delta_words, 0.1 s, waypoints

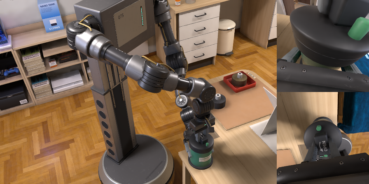R 195 1054 948, 0 100 0, -88 0 -47, 32. L 196 1160 945, 17 37 -91, -98 0 -18, 103. Base. Camera 1951, -6 62 78, 100 10 0

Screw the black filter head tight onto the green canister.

R cw 14 close 12 L up 1 tipaway 0 close 13 B500500500
